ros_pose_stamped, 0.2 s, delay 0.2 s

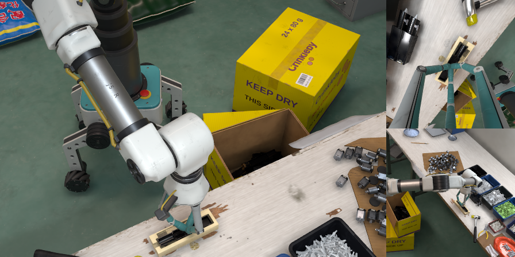R 221 -815 772, 0 0 -100, -43 90 0, 0, tips 0 -4 200, 4 3 200, -5 3 200. Base. Camera 210 -1328 1700, 3 65 -76, 100 -5 0
pose: {position: {x: 0.2206, y: -0.8145, z: 0.7722}, orientation: {x: -0.222, y: 0.975, z: 0.001, w: 0.000}}
gripper: {position: 0.0000}
thumb: {thumb_x: 0.0000, thumb_y: -0.0038, thumb_z: 0.2000}
index: {index_x: 0.0044, index_y: 0.0034, index_z: 0.2000}
middle: {middle_x: -0.0048, middle_y: 0.0034, middle_z: 0.2000}
base: {forward: 0.0000, left: 0.0000, turn_left: 0.000}

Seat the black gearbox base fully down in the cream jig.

pose: {position: {x: 0.2208, y: -0.8007, z: 0.8295}, orientation: {x: -0.222, y: 0.975, z: 0.001, w: 0.000}}
gripper: {position: 0.0971}
thumb: {thumb_x: 0.0000, thumb_y: -0.0561, thumb_z: 0.1990}
index: {index_x: 0.0484, index_y: 0.0282, index_z: 0.1994}
middle: {middle_x: -0.0488, middle_y: 0.0282, middle_z: 0.1995}
